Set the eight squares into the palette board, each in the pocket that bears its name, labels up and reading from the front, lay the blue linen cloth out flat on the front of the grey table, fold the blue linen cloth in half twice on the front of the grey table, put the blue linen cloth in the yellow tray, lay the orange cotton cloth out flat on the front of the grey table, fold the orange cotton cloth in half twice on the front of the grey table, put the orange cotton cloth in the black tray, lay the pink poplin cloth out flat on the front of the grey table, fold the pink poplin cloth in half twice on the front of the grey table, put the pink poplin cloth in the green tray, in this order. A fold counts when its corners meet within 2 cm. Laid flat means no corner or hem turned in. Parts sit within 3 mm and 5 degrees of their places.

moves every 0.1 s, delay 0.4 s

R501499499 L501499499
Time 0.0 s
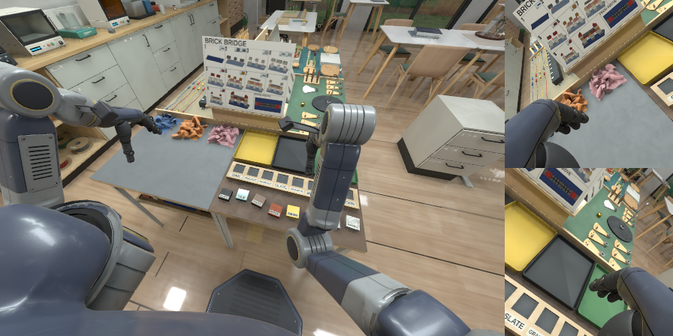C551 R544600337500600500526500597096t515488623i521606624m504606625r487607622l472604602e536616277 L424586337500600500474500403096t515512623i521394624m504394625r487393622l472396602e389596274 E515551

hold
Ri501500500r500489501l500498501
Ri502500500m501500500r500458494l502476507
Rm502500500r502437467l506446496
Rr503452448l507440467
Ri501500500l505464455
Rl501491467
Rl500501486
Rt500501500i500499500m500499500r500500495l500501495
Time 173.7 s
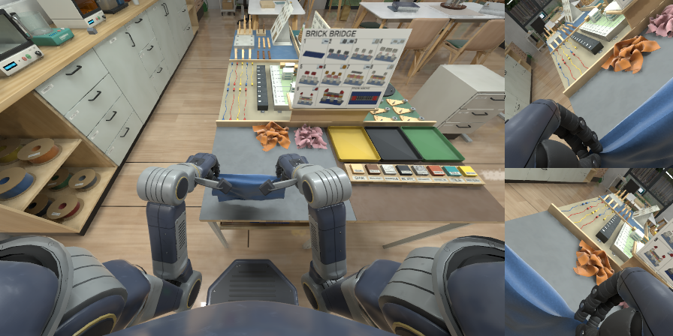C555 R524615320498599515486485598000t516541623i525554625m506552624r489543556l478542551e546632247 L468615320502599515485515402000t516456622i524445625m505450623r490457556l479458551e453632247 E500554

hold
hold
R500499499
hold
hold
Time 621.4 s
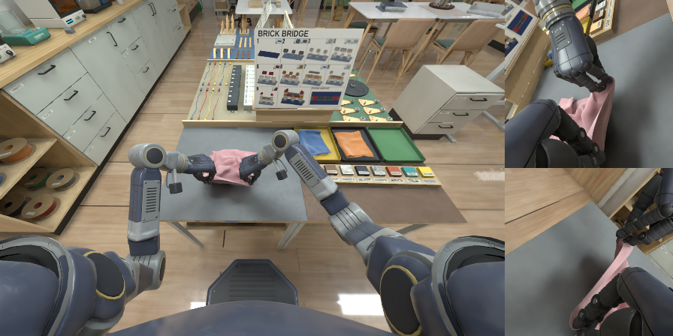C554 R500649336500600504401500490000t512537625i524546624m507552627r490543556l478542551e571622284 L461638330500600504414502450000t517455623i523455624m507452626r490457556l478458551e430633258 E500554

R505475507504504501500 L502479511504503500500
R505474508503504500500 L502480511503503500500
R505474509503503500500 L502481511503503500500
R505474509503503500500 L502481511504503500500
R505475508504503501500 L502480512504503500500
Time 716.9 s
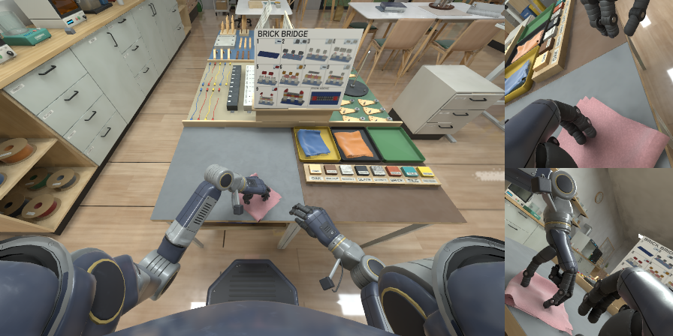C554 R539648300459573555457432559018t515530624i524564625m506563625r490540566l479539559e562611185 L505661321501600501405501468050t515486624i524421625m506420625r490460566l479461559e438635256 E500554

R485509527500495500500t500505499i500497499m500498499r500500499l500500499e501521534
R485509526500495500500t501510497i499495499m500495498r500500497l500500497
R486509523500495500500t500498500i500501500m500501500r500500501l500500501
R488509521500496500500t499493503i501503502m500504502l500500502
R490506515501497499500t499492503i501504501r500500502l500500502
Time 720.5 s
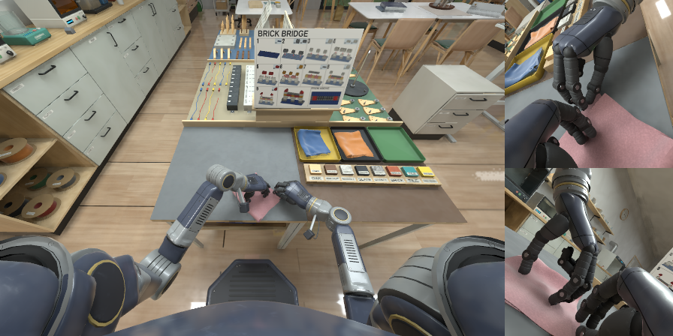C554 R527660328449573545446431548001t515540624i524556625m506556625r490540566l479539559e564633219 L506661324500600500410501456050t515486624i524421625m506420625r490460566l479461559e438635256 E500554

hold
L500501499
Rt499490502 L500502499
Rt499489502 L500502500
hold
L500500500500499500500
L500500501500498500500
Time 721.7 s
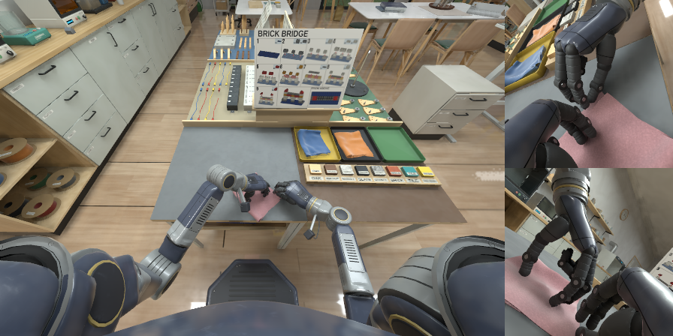C554 R528660328448573546446431548002t515539624i524556625m506556625r490540566l479539559e564633219 L506661325501600500411501454050t515486624i524421625m506420625r490460566l479461559e438635256 E500554

L500501503501497500500
L500501503500497500500i501500500m500499500
hold
L500501501500499500500
Rt499488502
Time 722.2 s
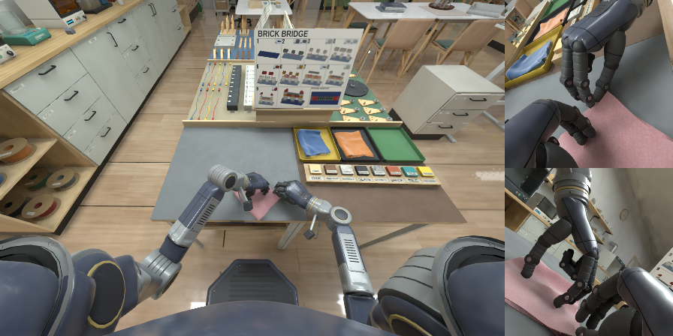C554 R528660328448573546446431548002t515539624i524556625m506556625r490540566l479539559e564633220 L506661326501600501415501448050t515486625i523420625m506421625r490460566l479461559e439635256 E500554

Lt500498499
hold
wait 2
R502499500 Li499500500m500499500
R504495501t499488502 Lt501500500
R507491502t499489502
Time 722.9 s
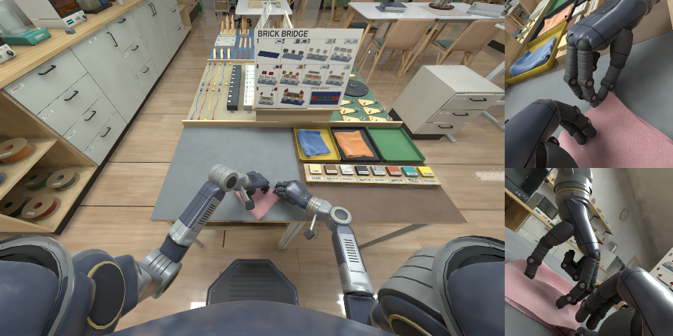C554 R528660328448573546446431548003t515538624i524556625m506556625r490540566l479539559e564633220 L506661327501600501416501446049t515485624i524421625m506421625r490460566l479461559e439635257 E500554

R510487502 Lt500501500
R510484499t500500501
R511484496t501509499 Lt500500501
R512486492500502500500t501510498 Lt500500501
R513487488500504500500t500508498e510492483
R512490484500504500500 Li501500501
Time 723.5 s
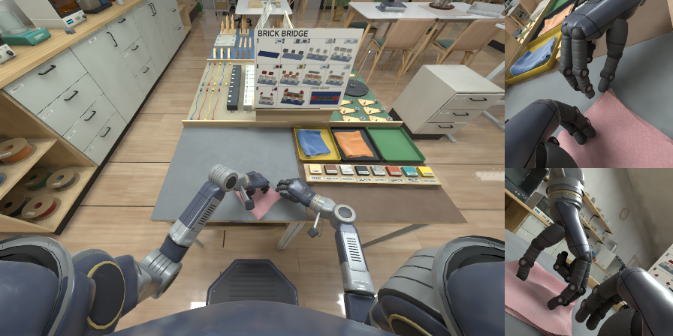C554 R530657329449573545445432549014t514527626i524556625m506556625r490540566l479539559e563633220 L506661327501600501416501446050t515485624i523421625m506420625r490460566l479461559e439635256 E500554

R511492482500504500500 Lt500501500
R510492482500505500500
R509491482500505500500 Li500500499
R509492483500504500500 Lm500501500
R509494485501503500500
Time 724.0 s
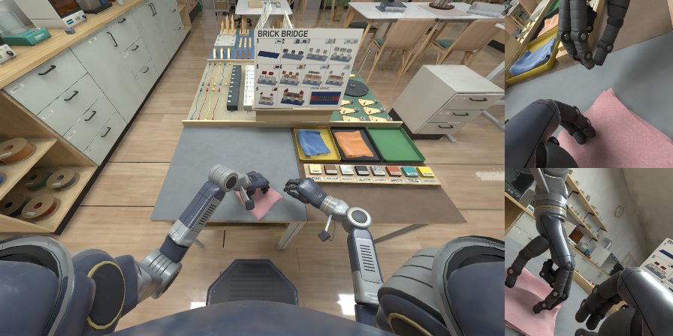C554 R537650324451573547448432551004t515537624i524556625m506556625r490540566l479539559e566631214 L506661327501600501416501446050t515485625i523420625m506420625r490460566l479461559e439635256 E500554

R507496488501503500500
R504497492500502500500
R502497496
R500499498
Lt500501499
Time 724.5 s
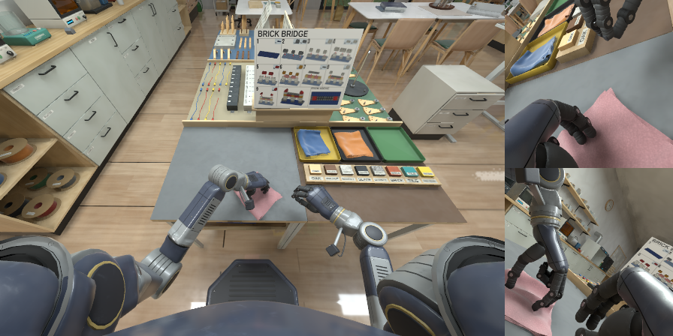C554 R543646315455573552452432555003t515538624i524556625m506556625r490540566l479539559e567624202 L506661327501600501416501445050t515485625i524421625m506420625r490460566l479461559e439635257 E500554

hold
R500500499t500495500i500505500m500505500
R501499496t500487500i500513500m500513500 L499502499500500499500t500501500
R501499494500501500500t500480500i500517500m500519500 L499503499501500499500
R502499492501502501500t500476500i500521501m500521501
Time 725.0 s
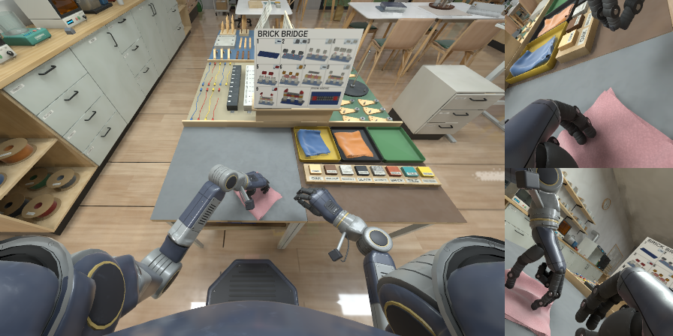C554 R544645313456573552453432556003t515538624i524556625m506556625r490540566l479539559e567623199 L506661327500600501416501446050t515486624i524421625m506421625r490460566l479461559e439635257 E500554

R502499491t500479500i500522500m500521500 L499503498
R502499491i500515500 L499504498500502499500t500500501
R501498491501501500500 L499504497500504499500m500500501
R501498490501502500500 L499504496500505500500t500501501
R501498490501502501500e498492490 L499504495500506500500
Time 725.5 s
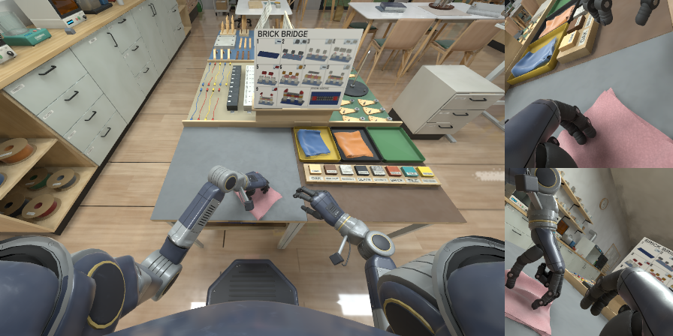C554 R545645311456572554455431556050t515514625i524578626m506579626r490540566l479539559e566621197 L506661327501600502416502446050t515486624i524421625m506421625r490460566l479461559e439635256 E500554

R501499490 L499504494499508500500
R501500490501501501500 L498504494499508500500t501504501
R502500489501502501500 L498504494500509499500
R502500488 L498504492500509499500
R501499489501502500500 L498505492499509500500t502505500
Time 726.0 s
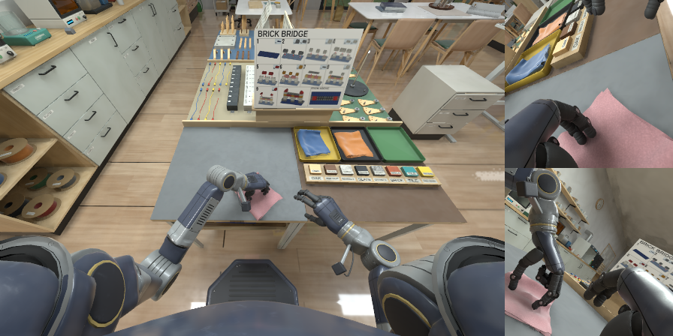C554 R546644306457571556457430556070t515504625i524589626m506589625r490540566l479539559e564617192 L506661326502600502412502453048t514484624i524421625m506421626r490460566l479461559e439635256 E500554

R501500489 L499505493499510500500m500500499
R500500488501501501500 L499504493499510500500t503505500e495498504
R499501488501502501500 L499504493499510500500
R499502489 L499504493500510499500t504504500
R498502489501501501500 L499504492500511499500
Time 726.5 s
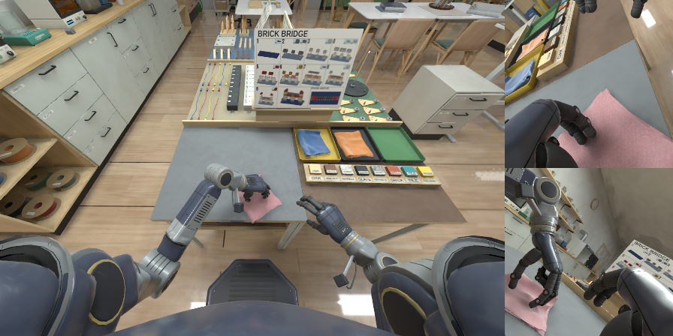C554 R547644300459570558459428557070t515504625i524589626m506589625r490540566l479539559e560613187 L505661323502600502405502468049t513485624i524421625m506421626r490460566l479461559e438635257 E500554

R498503490501501501500 L499504492499510499500
R498504491501502501500 L499504492499510500500t504502501
R498505491e494493495 L500504493499510500500
R497506490501501500500 L500504493499509499500t505501501m500500501
R497506491501501500500 L500504493499509499500t503500500
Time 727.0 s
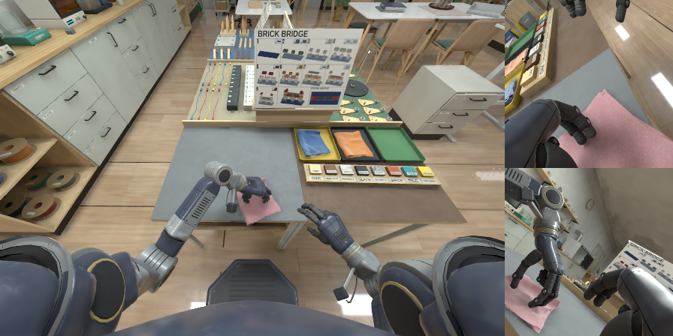C554 R547645294459568561462427556070t515504625i524589626m506589625r490540566l479539559e554608183 L505661320502600501401502486051t514487624i524421625m506421625r490460566l479461559e436634260 E500554

R497506492501501501500 L500504493499508499500t502494500i500502500m500502500r500500499
R498505493500501501500 L500504493499508499500t502489499i499505500m500504499r500500497l500500497
R498505493500501500500 L500504494499507499500t502488499i499505500m500504499l501500497
R498504493501501500500 L500504495500506499500t502491499r500500497
R498504494 L500504496500505500500t501496500i500502500m500502500r500500497l501499498
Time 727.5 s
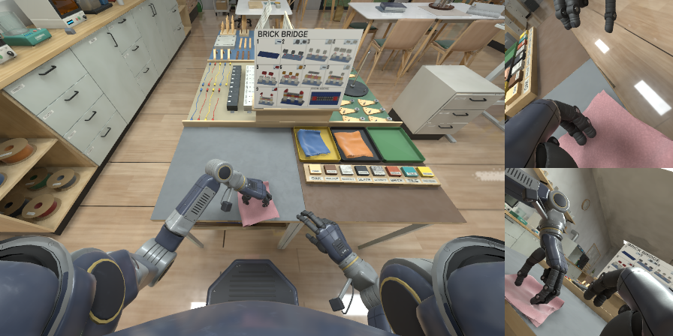C554 R546648290460567563464425556070t515504625i524589626m506589625r490540566l479539559e550605181 L505661317502600501400502503052t514488624i524421625m506422625r490460566l479461559e434633263 E500554

R499502496 L500504497499503500500t501499500l500500498
Lt501500501r500499498l500499498
R500500500 Lr500499500l499500500
Lt502500501m500500501l500500501
Li501501500r500500502l500501502
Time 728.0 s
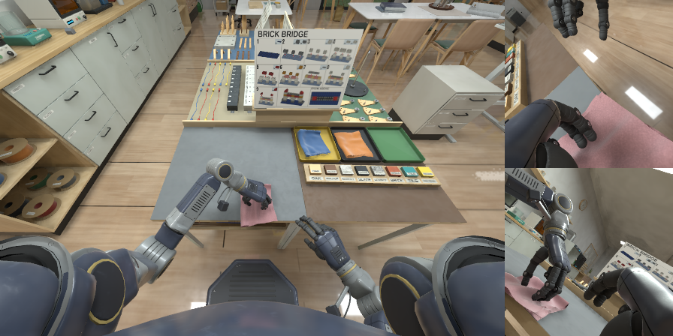C554 R545650286461566564465425556070t515504625i524589626m506589625r490540566l479539559e547604180 L505662315502600501401502514038t514479623i523426625m506426624r490460561l479460555e434632264 E500554

Ll501501502
Lr500501502l500500502
Lm500501500
Lr500500502l500500501
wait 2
L500503499l500500501
L500501499
L500497500
L500493499
L501491498500500500500i500501500
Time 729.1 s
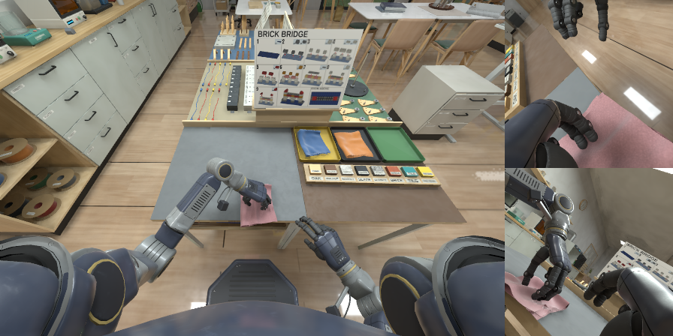C554 R545650286461566564465425556070t515504625i524589626m506589625r490540566l479539559e546604180 L505662315502600500401502514037t513479624i524427625m506427625r490459564l479461558e434632265 E500554

L504490497500499502500t500504500i500496500m500495500r500500502l500500501
L507492497501497506500t500506500i500493500m500493500
L508494497501495509500
L508496496501494510500
R500500499 L508496496501495510500
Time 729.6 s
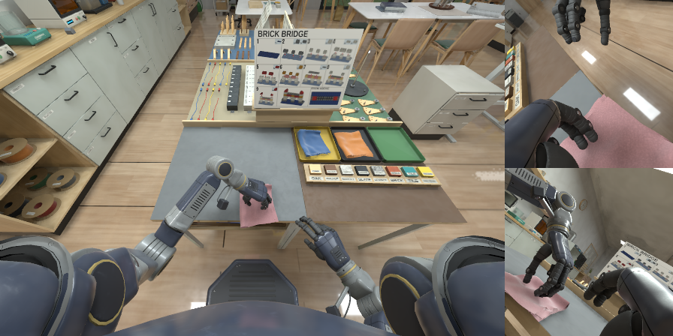C554 R545650286461566564465425556070t515504625i524589626m506589625r490540566l479539559e546603180 L505659315501600500401501514037t515480625i524427625m506427625r490459565l478461559e434632266 E500554

L507497496501496508500
L505497497501497506500
L503498498501498503500
hold
L500499499500500500500
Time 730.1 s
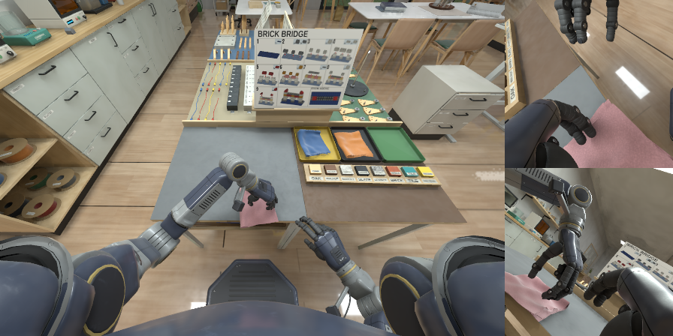C554 R545650286461566564465425556070t515504625i524589626m506589625r490540566l479539559e546603180 L509656313484599501401484506050t515485625i524421625m506421625r490459566l478461559e435629273 E500554

hold
hold
L500500499500499500500
L501501499500498500500
L503501498500496500500
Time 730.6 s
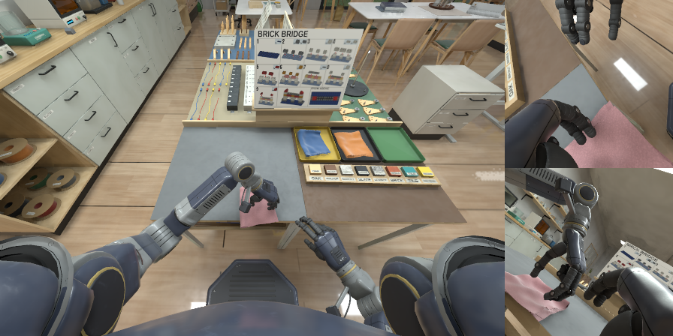C554 R545650286461566564465425556070t515504625i524589626m506589625r490540566l479539559e546603180 L510655313480598501402480503050t515485625i524420625m506421625r490459566l478461559e437628275 E500554

L505501497500494500500
L507501496500493500500
L508501495500492500500
L508502495500493500500
L506505497501495500500
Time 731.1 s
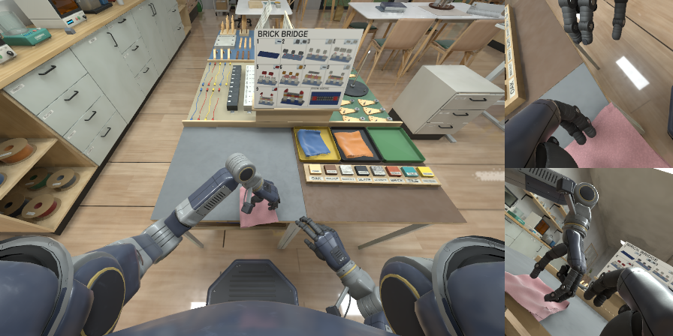C554 R545650286461566564465425556070t515504625i524589626m506589625r490540566l479539559e546603180 L511656312480598500402480498050t515485625i524420625m506421625r490459566l478461559e437628275 E500554

L503507499501497500500e499501498
L501508499
L499506500
L499505500
L500503500
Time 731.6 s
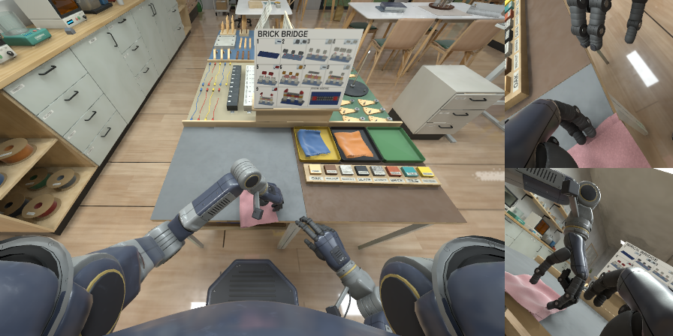C554 R545650286461566564465425556070t515504625i524589626m506589625r490540566l479539559e546603180 L515658311480598498403480487050t515485625i524420625m506421625r490459566l478461559e439630273 E500554

hold
L500501499i500500501
L500501497500502500500
L499501496500503500500i500499501
L499501495499503501500
L500501494499504501500i500498500
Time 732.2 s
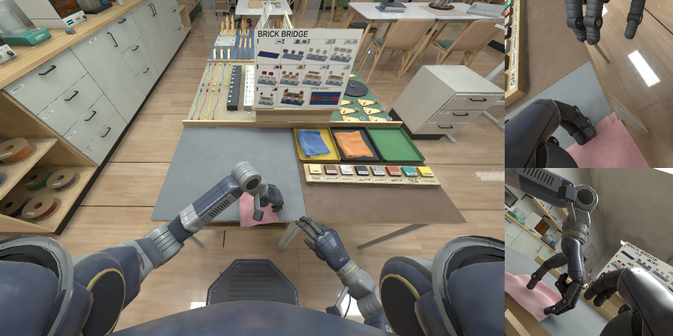C554 R545650286461566564465425556070t515504625i524589626m506589625r490540566l479539559e546603180 L515660311480598498403480486049t515485625i524421625m506421625r490459566l478461559e438630272 E500554

L501502494500504501500
L500502494500504501500
L500502493500505500500
L500502493500505500500i501497500
L500502494500504501500
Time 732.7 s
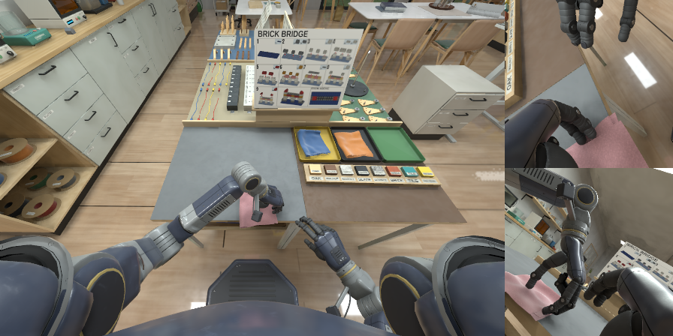C554 R545650286461566564465425556070t515504625i524589626m506589625r490540566l479539559e546603180 L515660309481598498402480491049t515486624i523422626m506421625r490459566l478461559e438630272 E500554

L500502495500503501500
L500502496500503501500
Li501497501m501500501
L499502498i501496501
hold
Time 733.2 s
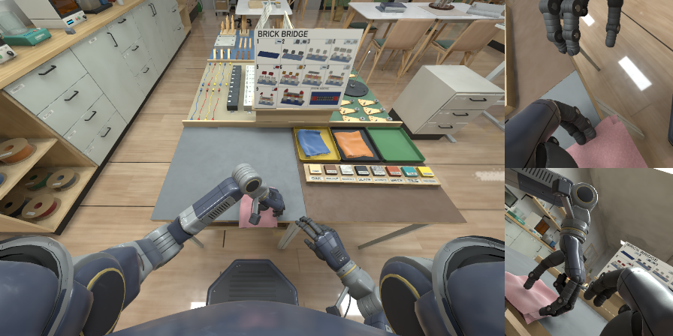C554 R545650286461566564465425556070t515504625i524589626m506589625r490540566l479539559e546603180 L515660307481598500402481498049t515486624i523422625m506421625r490459566l478461559e438630272 E500554

Lm500499500
Rm500499500
Rt500504500i500496500m500495500 L499498498
L498491498
Rt500504500i500496500 L496482499
Rt500503500i500499500m500498500 L493475501500499500500i500502500
Rt501509500i500496500m500495500r500501498l500500498 L485476504500495498500
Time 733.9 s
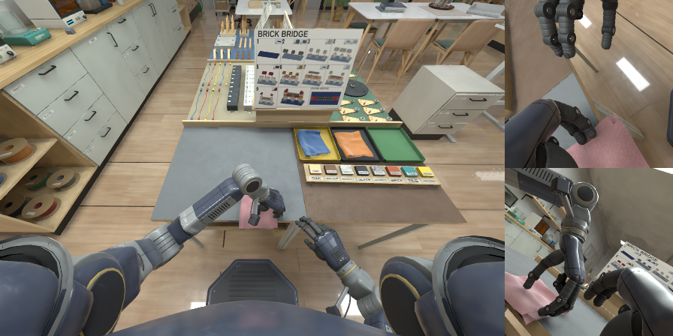C554 R545650286461566564465425556070t515504625i524589626m506589625r490540566l479539559e546603180 L515660306481598501402481500050t515486624i524421626m507421625r490459566l478461559e438630272 E500554

Rt500503500i500498500m500498500r500501500l500499500 L476481509501489496500
Rt500498500i500500499m500502500r500500501l500500501 L470484511501485496500
Ri500502500 L467483511501484496500
R498498501499501500500 L466482511501484495500
R496496503497502499500 L466481510501484495500
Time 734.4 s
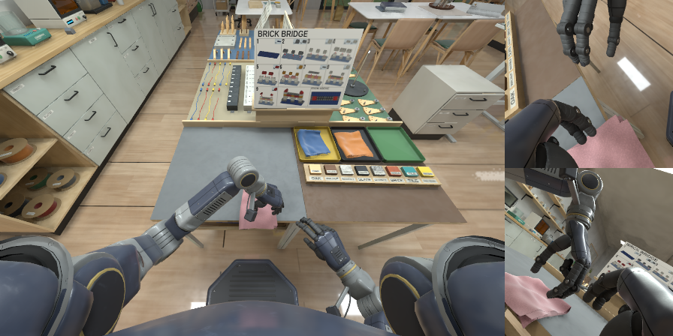C554 R545650286461566564465425556057t515511625i524584626m506583625r490540565l479539559e546603180 L512650307481598500402481497051t515486624i524419626m507420626r490459566l478461559e437629274 E500554

R494494506494502497500 L466482511501485496500
R491492508492502496500e507490493 L465485511501485497500
R489490510491503495500 L467488511501484497500e496502490
R488488513490504494500 L471492509501484499500
R488489513489504494500 L475494508501485500500
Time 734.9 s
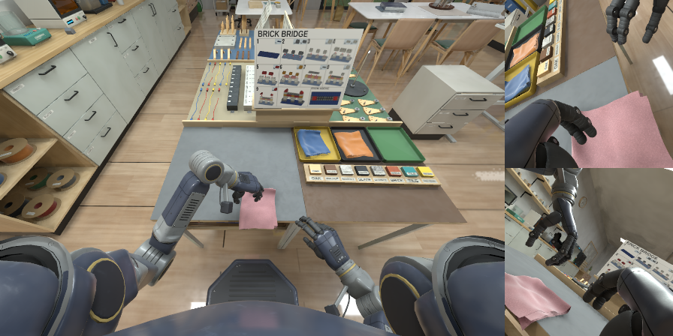C554 R544649287462567563466426558060t515510625i524585626m506585625r490540566l478539560e546603179 L494641313492600498406491468050t515486624i524420626m507420626r490459566l478461559e434633262 E500554

R488492512490504494500 L477494508501485500500
R489493512491504495500 L477495508501486500500
R489494513492505496500 L477496507500487500500
R490496513491506497500 L476496507500487499500
R490500514490506496500 L474494508501485499500
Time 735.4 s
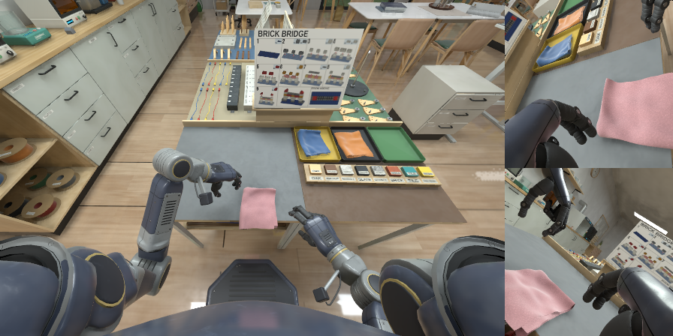C554 R539645293472581551463442572060t515510625i524585626m506585625r490540566l478539560e554598176 L478635319497600498419496441050t515486624i524420626m507420626r490459566l478461559e433634256 E500554

R490502515489506496500 L474493509501484500500
R490503515488506496500 L474493509501484500500
R490503516488506495500e478527533 L474494509501484500500
R491503516488505495500e495529535 L476495508501485500500
R491503514489505496500e507530537 L479496506501486500500
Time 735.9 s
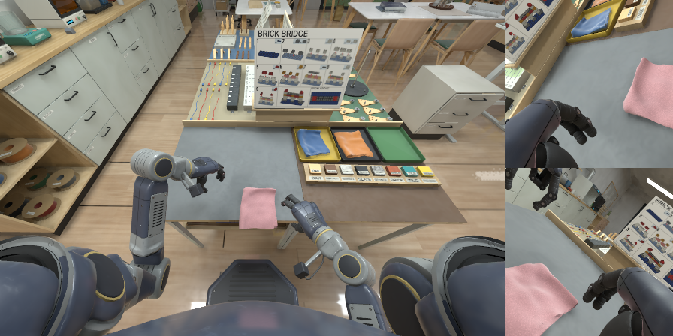C554 R533643300483591538466458584060t515510625i524585626m506585625r490540566l478539560e547607182 L465632323499600499438498422050t515486624i524420626m507420626r490459566l478461559e433635254 E500554

R490506514490505497500 L483496504501489500500
R489510515491505497500 L488497502501492500500
R490514514492504498500 L493498501500495500500
R493516511493503499500
R495514507495502499500 L500499499
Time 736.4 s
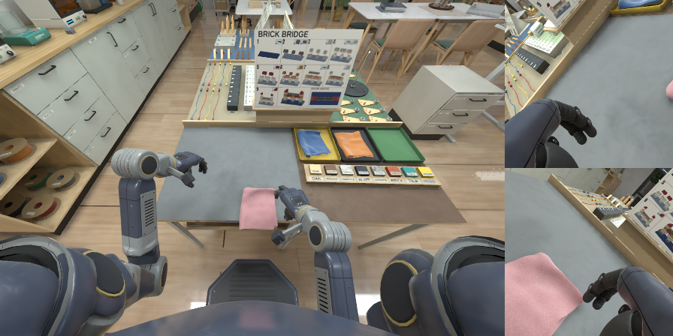C554 R527639311494598519474481594060t515510625i524585626m506585625r490540566l478539560e538616204 L451623332499600500463500407050t515486624i524420626m507420626r490459566l478461559e432628257 E500554

R496510504496501499500
R497505502
hold
R500500499
hold
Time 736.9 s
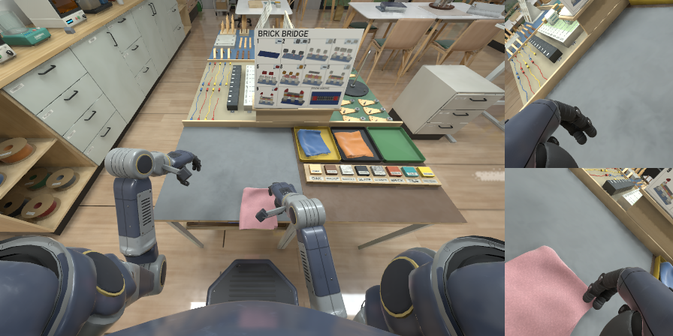C554 R523652314499600504480496598060t515510625i524585626m506585625r490540566l478539560e543632216 L448629329500600500471500404050t515486624i524420626m507420626r490459566l478461559e432634254 E500554

R500500499500501500500
hold
L501500499
hold
hold
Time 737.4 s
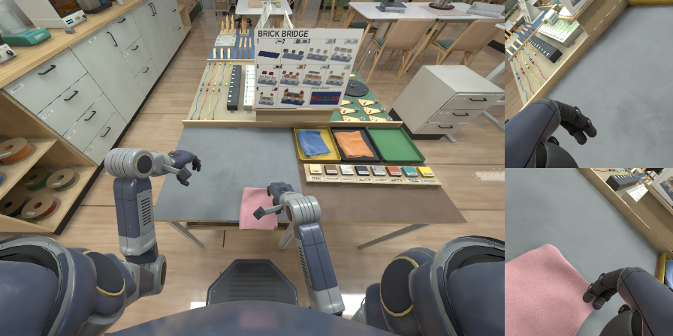C554 R522654314499600502480498598060t515510625i524585626m506585625r490540566l478539560e544633218 L447629329500600500471500404050t515486624i524420626m507420626r490459566l478461559e432634254 E500554

R501501499
R500504499
R499507499
R499508499
R499509498
R499509498
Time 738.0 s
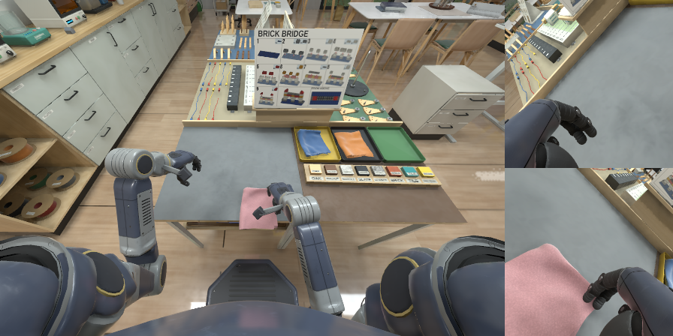C554 R522654315499600502481498598060t515510625i524585626m506585625r490540566l478539560e544633218 L448629329500600500470500404050t515486624i524420626m507420626r490459566l478461559e432634254 E500554

R500509498
R501508498
R500506497
R500504498
R500504498
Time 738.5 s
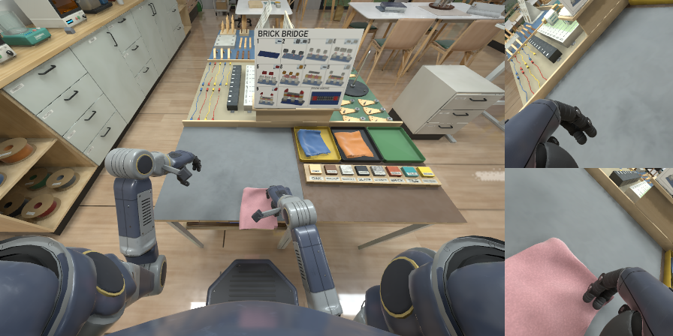C554 R521659314499600502481498598060t515510625i524585626m506585625r490540566l478539560e543632215 L448629329500600500470500404050t515486624i524420626m507420626r490459566l478461559e432634254 E500554

hold
Rm501499500
Rt501498500
hold
Rt502498500
Rt502494500i500504500m500504501
R499503501t502489500i500507500m500508501
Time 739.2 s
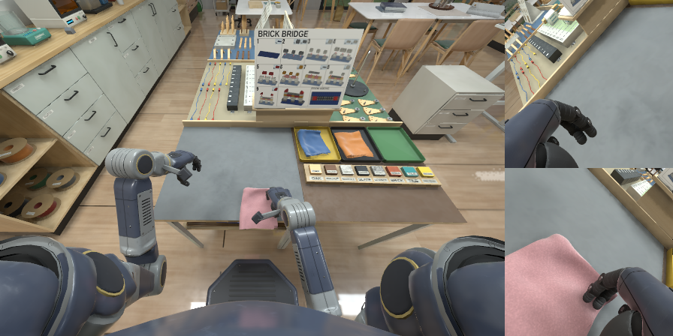C554 R522661314499600502481498598060t514510624i524585626m507584625r490540566l478539560e542631214 L448629329500600500470500404050t515486624i524420626m507420626r490459566l478461559e432634254 E500554

R499503503t502489500m500509500
R499503504t501490500m500509500
R499503503
Rt501494499
R500503499t500503500i500499500m500499500 L501499499
R500503499t500511501i500496501m500494500r500500498l501500498
Rt501519500i500493500m500491499r500500497
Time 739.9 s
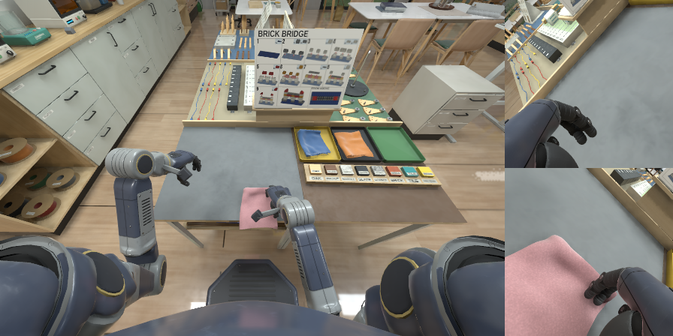C554 R521661315500600502481498598075t515502625i524591626m507591625r490540566l478539560e543632216 L448629329500600500470500404050t515486624i524420626m507420626r490459566l478461559e432634254 E500554

Ri500493500m500491499r500500497l501500497
Rt501513500r500500497
Rt501508499i500495499m500495500r500500497l500500497
Rt500504500r500500497
Ri500496500m500496501r500500497l500500498
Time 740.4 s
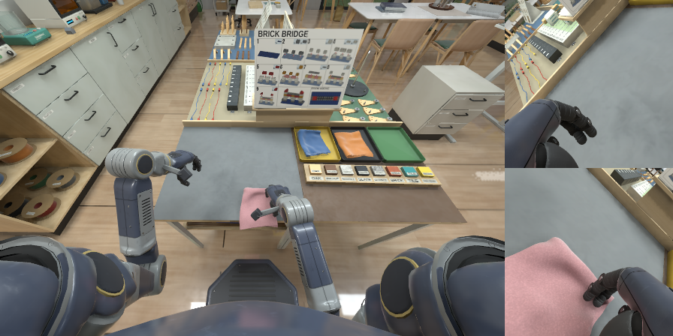C554 R521661316499600502481498598063t515508625i524586626m507586625r490540564l479539558e544632217 L448629329500600500470500404050t515486624i524420626m507420626r490459566l478461559e432634254 E500554

Rr500501498l500501498
Rt500501500i500498500r500502500l500501500
Rm500498500r500501501
Rr500500502l500500502
R501503499r500499503l500499502
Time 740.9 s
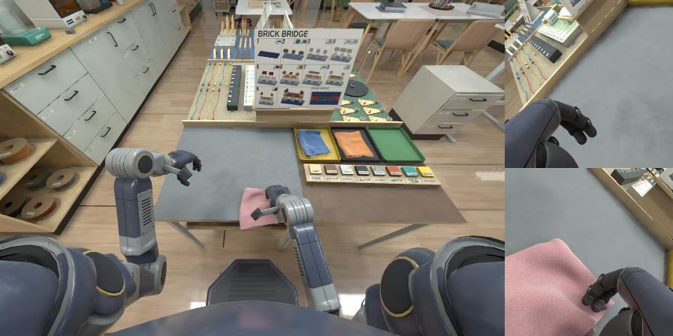C554 R521661316499600502481498598049t515516624i524580625m506579625r490540559l479540554e544632217 L448629329500600500470500404050t515486624i524420626m507420626r490459566l478461559e432634254 E500554

R501502499l500499502
R501501499t500501500r500500502l501499502
R500500499
Rr500500502
R500499499l500500501
hold
R501498499
R501496499
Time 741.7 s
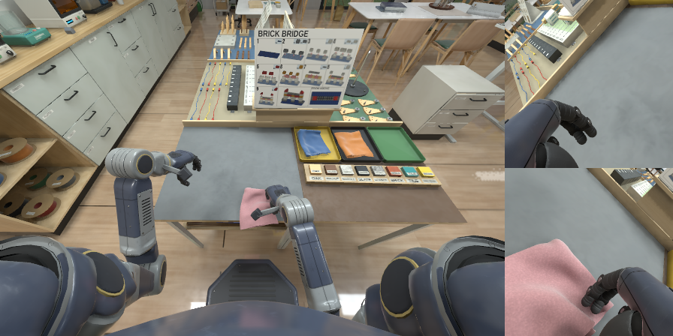C554 R521661316499600502481498598047t515516624i524578625m506577625r491541564l479539558e544632217 L448629329500600500470500404050t515486624i524420626m507420626r490459566l478461559e432634254 E500554

R500494499
R501492499t500494500i500506500m500507500r500500502l500500501
R501489500t500486500i500513500m500514500
R500488500l500500501
R500489500m500507500
R500493499
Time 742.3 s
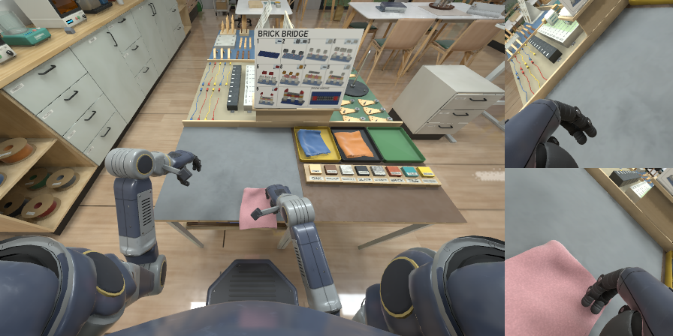C554 R521659316499600502481498598047t515516624i524578625m506577625r491541565l479539558e544632217 L448629329500600500470500404050t515486624i524420626m507420626r490459566l478461559e432634254 E500554

hold
hold
hold
R501497497502498501500t500504500i500497500m500498500r500500499
R502495493505497501500t500509500i500495500m500496500r500500498l500500498
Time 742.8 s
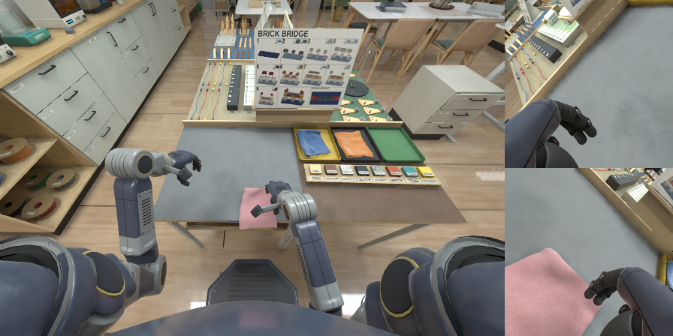C554 R521654316499600502481498598074t515502624i524591625m507591625r491541566l479539559e546634220 L448629329500600500470500404050t515486624i524420626m507420626r490459566l478461559e432634254 E500554

R502492489507496502500t500501500i500499500m500499500r499500500l501500500
R503490486509495503500t500498500l500500501
R504490484511494503500r500500501
R504492482512493503500
R503494481513493504500
R502495481513494505500
